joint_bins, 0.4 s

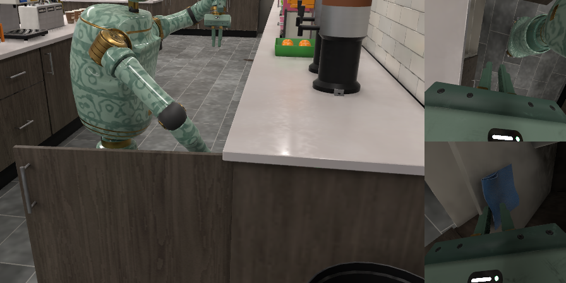R joints 67 20 -122 60 5 -46 47, 596 -200 548, 73 -1 -68, 68 -1 73, 20. L joints 114 70 -72 124 160 -119 11, 388 255 1064, 0 -29 -96, -100 0 0, 14. Torso joints 236. Camera 659 -1584 1366, -14 91 -38, 99 16 1

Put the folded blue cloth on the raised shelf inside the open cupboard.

128 145 134 168 132 98 129 53 128 128 128 128 128 128 128 33 128
